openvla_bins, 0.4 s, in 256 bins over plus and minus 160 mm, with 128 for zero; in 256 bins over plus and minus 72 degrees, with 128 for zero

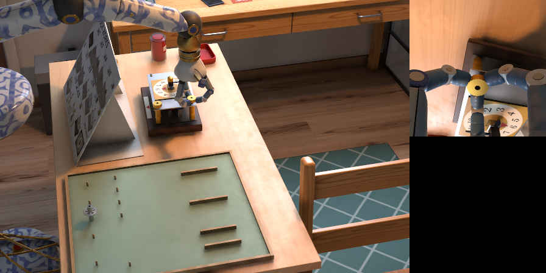R -39 -100 1984, 2 80 59, -99 -5 11, 18, tips 0 -18 132, 16 8 132, -13 7 131. Base. Camera 1183, -2 -80 -59

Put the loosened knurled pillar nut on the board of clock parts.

128 127 127 128 126 127 6 128 128 128 128 128 128 128 128 128 128 128 128
